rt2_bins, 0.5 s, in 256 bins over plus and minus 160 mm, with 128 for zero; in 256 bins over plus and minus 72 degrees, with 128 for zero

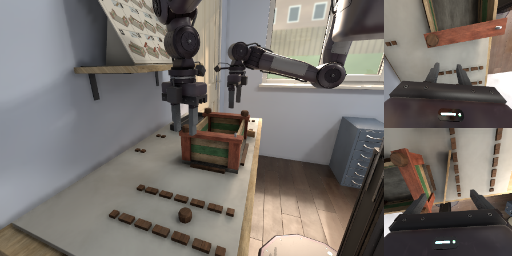R 437 -80 153, 0 0 -100, 0 -100 0, 110. L 474 312 158, 1 0 -100, -99 17 -1, 42. Camera 251 702 323, 43 -83 -34, -89 -45 -3

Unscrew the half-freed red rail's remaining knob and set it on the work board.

0 128 128 128 128 128 128 0 151 80 124 128 129 116 158
